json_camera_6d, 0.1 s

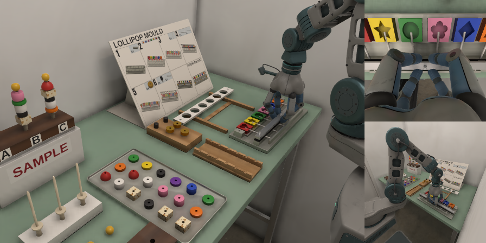R 337 -23 1097, -4 85 52, 99 -3 11, 25, tips 0 -22 157, 22 0 157, 0 22 157, -22 0 157. Base. Camera 1434, 4 -85 -52
{"arm": {"position": [0.337, -0.023, 1.097], "rotation": [-0.110, -0.518, 0.848, 0.993, -0.025, 0.114], "gripper": 0.025, "thumb": [0.000, -0.022, 0.157], "index": [0.022, 0.000, 0.157], "middle": [0.000, 0.022, 0.157], "ring": [-0.022, 0.000, 0.157]}, "base": [0.000, 0.000, 0.000]}

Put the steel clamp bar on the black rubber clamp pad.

{"arm": {"position": [0.337, -0.021, 1.098], "rotation": [-0.110, -0.518, 0.848, 0.993, -0.025, 0.113], "gripper": 0.010, "thumb": [0.000, -0.009, 0.151], "index": [0.002, -0.003, 0.147], "middle": [0.001, 0.004, 0.148], "ring": [-0.002, -0.003, 0.146]}, "base": [0.000, 0.000, 0.000]}
